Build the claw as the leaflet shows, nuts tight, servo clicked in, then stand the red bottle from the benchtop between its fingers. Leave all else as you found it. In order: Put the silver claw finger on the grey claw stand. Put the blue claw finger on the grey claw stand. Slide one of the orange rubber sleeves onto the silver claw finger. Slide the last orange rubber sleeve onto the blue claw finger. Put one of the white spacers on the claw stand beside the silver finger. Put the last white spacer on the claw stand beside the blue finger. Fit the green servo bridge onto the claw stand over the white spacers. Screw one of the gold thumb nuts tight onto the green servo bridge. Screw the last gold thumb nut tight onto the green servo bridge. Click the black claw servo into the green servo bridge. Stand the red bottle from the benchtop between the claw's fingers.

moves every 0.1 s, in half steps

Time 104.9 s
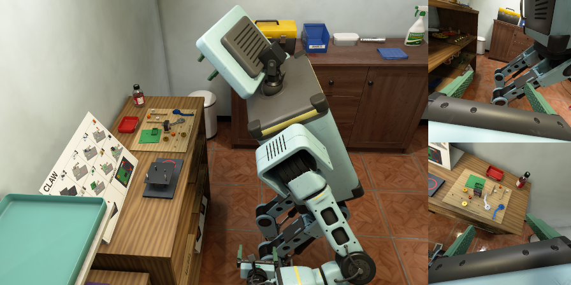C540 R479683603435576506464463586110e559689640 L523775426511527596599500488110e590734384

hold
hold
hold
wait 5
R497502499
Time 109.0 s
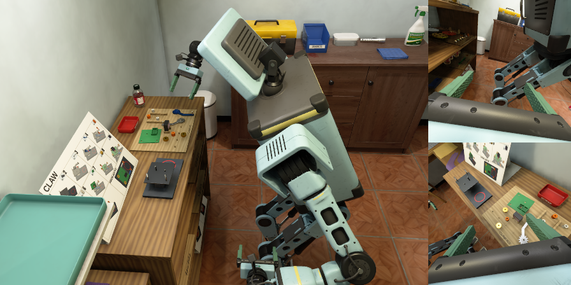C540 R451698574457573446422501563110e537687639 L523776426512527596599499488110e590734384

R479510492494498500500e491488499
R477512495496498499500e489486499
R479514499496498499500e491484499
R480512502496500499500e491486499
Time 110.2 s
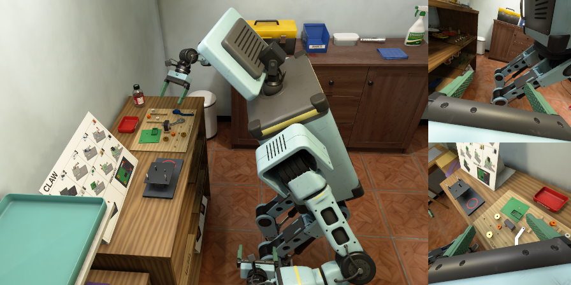C540 R438705577456568442424506565110e533677638 L523775426512527596599500488110e590734384

R482512523501506502500e498488501
R485512524501506502500e503488501
R485512524501506502500e503492501
R485510526501506502500e503490501
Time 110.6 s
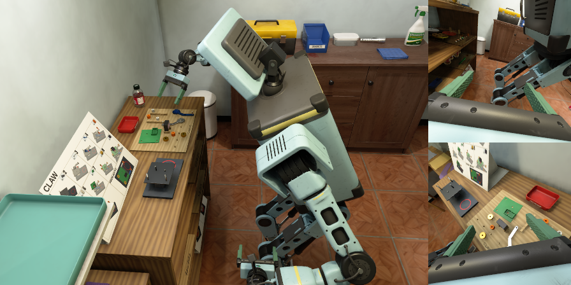C540 R434708582452568444427504568110e533675638 L523775426511527596599500488110e590734384

R488510527501506502500e504488501 Le500500500
R488508527501506502500e505490503
R490508526501508502500e504490501 Le500502500
R492506526501508502500e506490498
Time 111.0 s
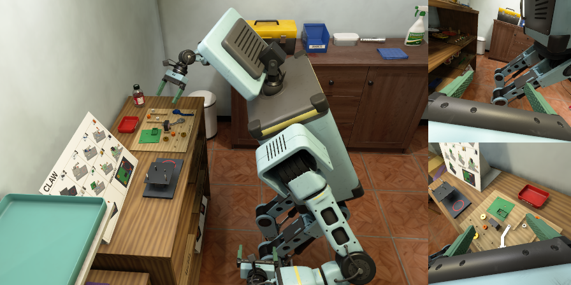C540 R432710588449567446430504571110e534673638 L523775426511527596599500488110e590734384

R492506526503506501500e504492499
R492508526503506501500e501492497
R493506523501506502500e502494499
R494506521501504502500e504492499
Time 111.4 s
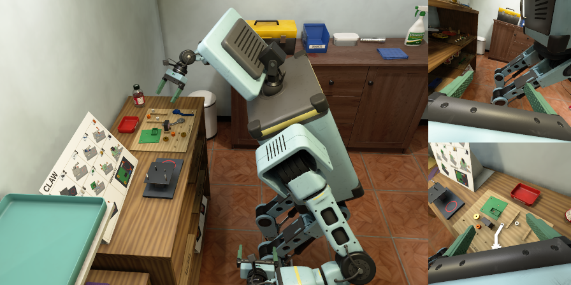C540 R430711594445567450434502575110e535671639 L523775426512527596599500488110e590734384

R496504520501504502500
R495504518501506502500
R497504516
R497504511502502499500e499494498
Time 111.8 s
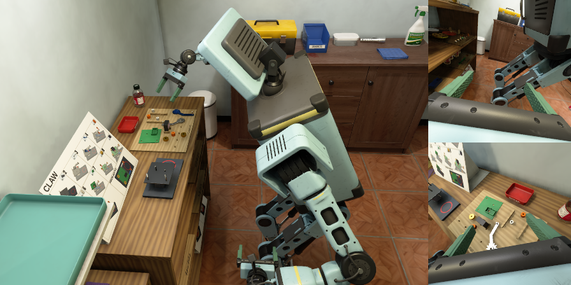C540 R429712598443567452436501577110e536671639 L523775426511527596599500488110e590734384

R497502509502502499500e502492499
R498500507e502494499
R500502506500502500500
hold
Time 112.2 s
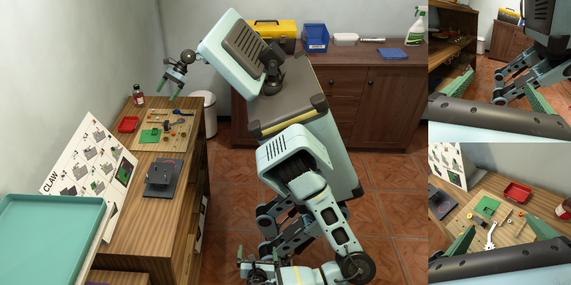C540 R428713599443567453437500578110e536670639 L523775426511527596599500488110e590734384

hold
hold
R510508499501492502491
R523518499501480502474
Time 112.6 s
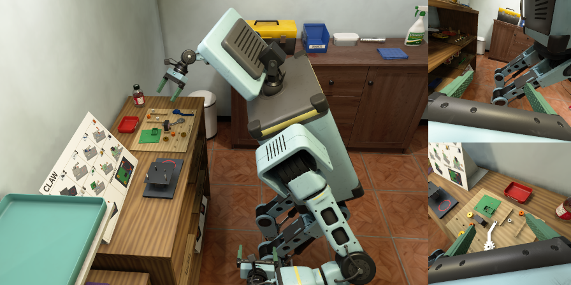C540 R430714599444567451434500575100e536670639 L523775426511527596599500488110e590734384

R537528496500472500500e512526505 Le500500500
R543532497500466500474e512524505
R547538497500462500500e509516501
R549536497500462500480
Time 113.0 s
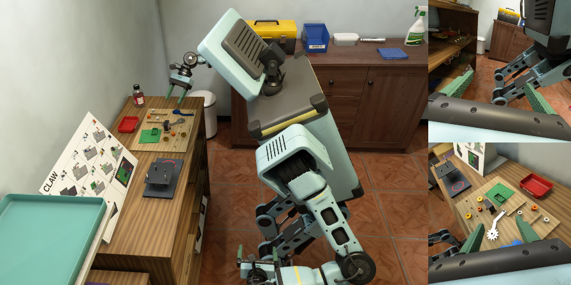C540 R439721599458567439417499556061e538675640 L523775426512527596599500488110e590734384

R550538498500462500500
R547534497500464500491
R535532499500472500500
R521526500500482500500
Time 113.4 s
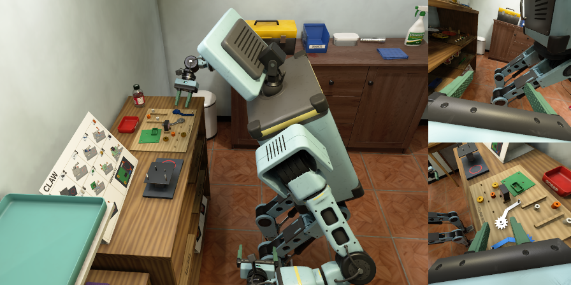C540 R448728598472567431407498536044e539677640 L523775426511527596599500488110e590734384

R508514499
R502504499
hold
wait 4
R498508492500500500495
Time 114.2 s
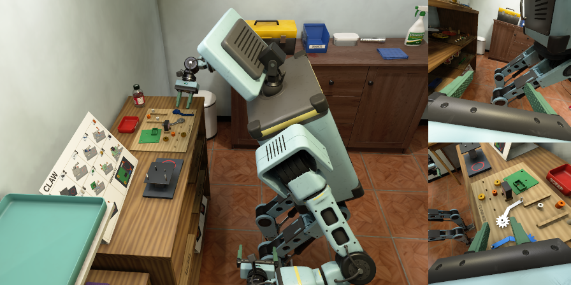C540 R449730598474567430406498533044e538677640 L523775426512527596599500488110e590734384

R493520485498500501484
R488534477
R486540471498498501500
R489538474
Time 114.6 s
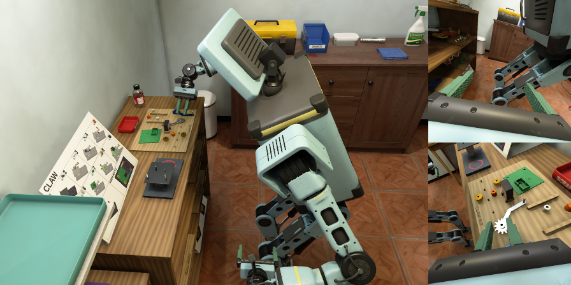C540 R446737593475566429405499532028e534677639 L523775426511527596599500488110e590734384

R493530484498500501500
R497522490
R498518494500500500503
R499510498
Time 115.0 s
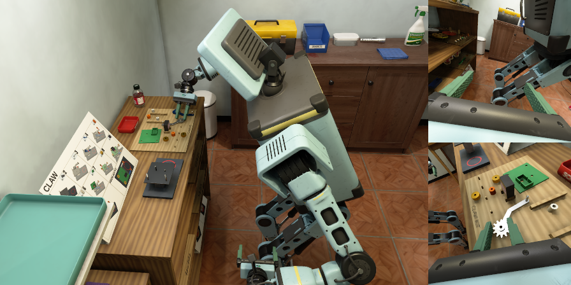C540 R445742591475565429405499532031e531679638 L523775426512527596599500488110e590734384

R500504500500500500494
hold
R500500500500500500480
hold
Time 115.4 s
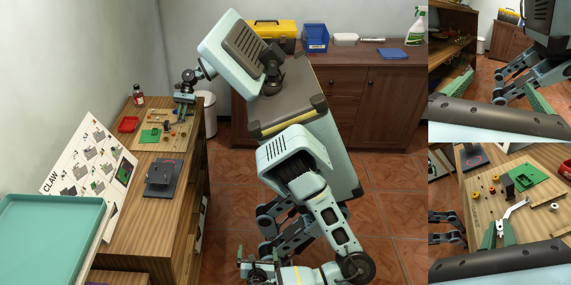C540 R445742591475565429405499532014e531679638 L523775426512527596599500488110e590734384

hold
hold
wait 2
R498486501
R499472504
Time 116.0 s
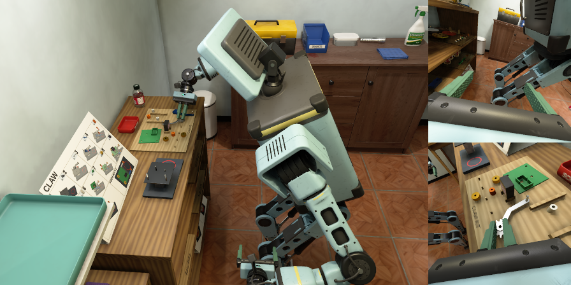C540 R445740591475565429405499532014e531678638 L523775426511527596599500488110e590734384

R506458519
R514452536500502500500
R519454553500504500500
R522462554500508500500
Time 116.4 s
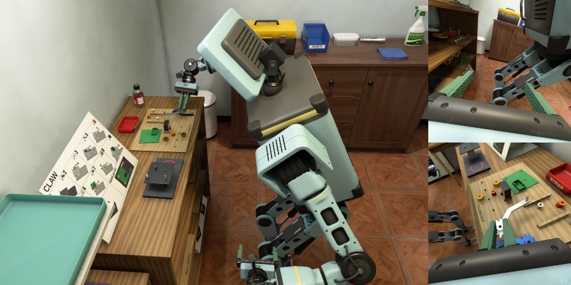C540 R448731600473566429406499535014e537678639 L523775426511527596599500488110e590734384

R511474507500520500500
R497482451500532500500
R487486414500538500500
R484486406500540500500
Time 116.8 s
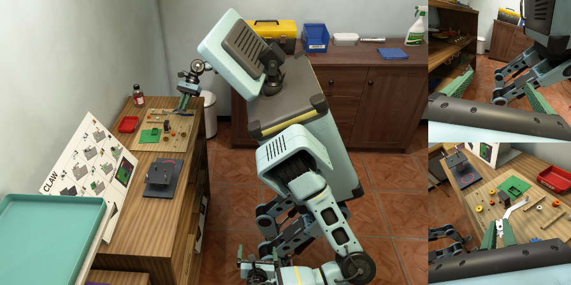C540 R448727589458566438417499556014e545679641 L523775426511527596599500488110e590734384

R485488416498536501500
R487490428498530501500e485490499
R489494434500526500500e474486498
R490494438500524500500e465486495
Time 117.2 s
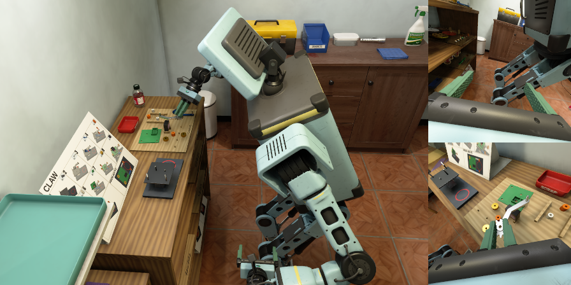C540 R445725573445566449432499573014e542677640 L523776426512527596599499488110e590734384

R493494439498524501500e463490491
R492492442498526501500e458494488
R491492440500526500500e445498486 Le500500500
R489494434500528500500e429500477
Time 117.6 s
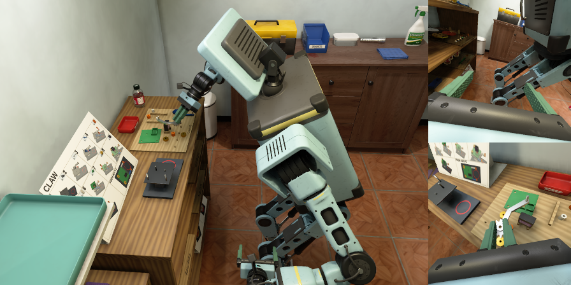C540 R443724560436566460446499584014e532675638 L523775426512527596599500488110e590734384

R487492428500532500500
R487492420500536500500
R485490410500540500500
R484488404498542501500e362492404
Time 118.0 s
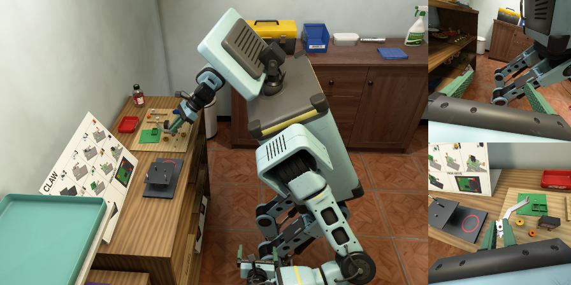C540 R440722541428566479471500596014e509675628 L523775426512527596599500488110e590734384

R485488402498542501500e366488384
R486488404501542502500e378492363
R487488403501542502500e394498354
R487492403500542500500e413498343
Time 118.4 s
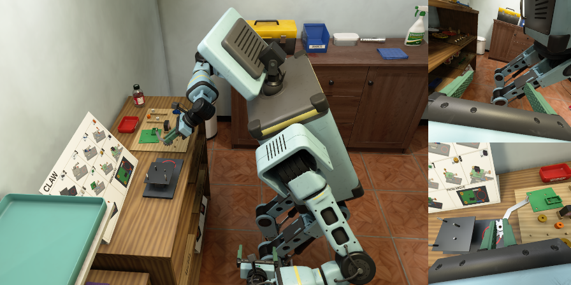C540 R437720523424565499499501600014e482673600 L523775426512527596599500488110e590734384

R489492403500542500500e433500341
R491486400501542502500e454482338
R491492402500542500500e475458338
R492488406500540500500e495442344
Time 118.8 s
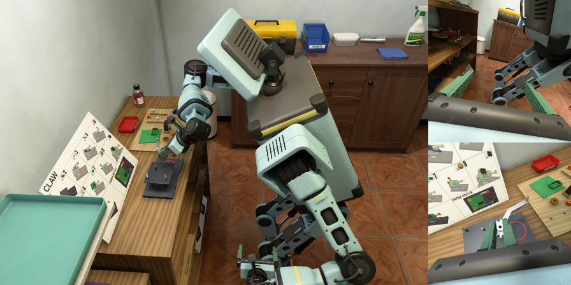C540 R435718499429566526535501594014e472669565 L523775426512527596599499488110e590734384

R493488414500536500500e511452358
R496498436500524500500e513482397 L500500500
R498508467500512500500e507504449
R499510490e501508485
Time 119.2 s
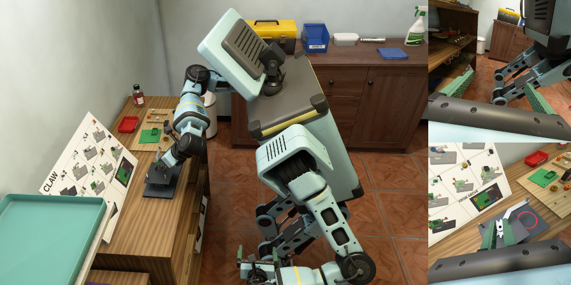C540 R434718487434566537549500587014e474664542 L523776426512527596599499488110e590734384

Re501502496
R500500500
hold
R501504502500502500500
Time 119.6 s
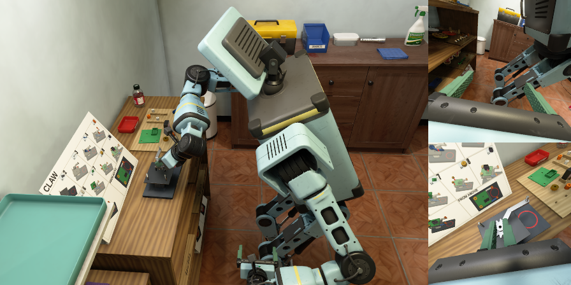C540 R434718487434566537549500587014e474664542 L523776426512527596599499488110e589734384

R498498501
R500498500
hold
hold
R498500501
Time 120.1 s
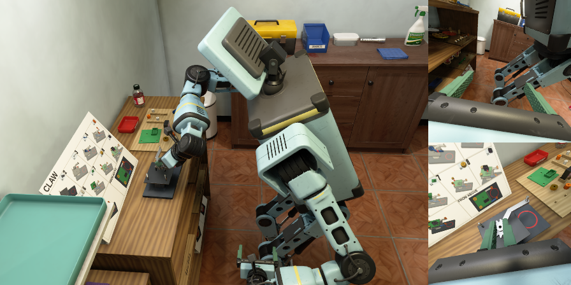C540 R434718487434566537550501587014e474664542 L523775426511527596599500488110e589734384

R492502502
R487504506
R481508513
R475510514
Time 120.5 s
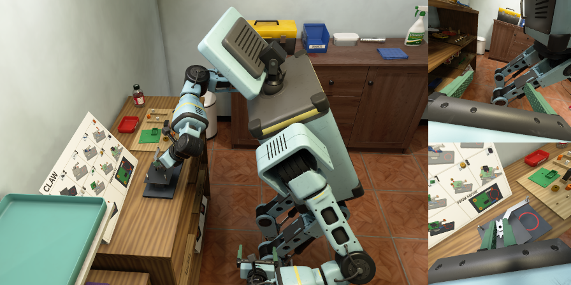C540 R432719489434566537550501587014e474665543 L523775426511527596599500488110e589734384

R478508511
R486506509
R493504504
hold
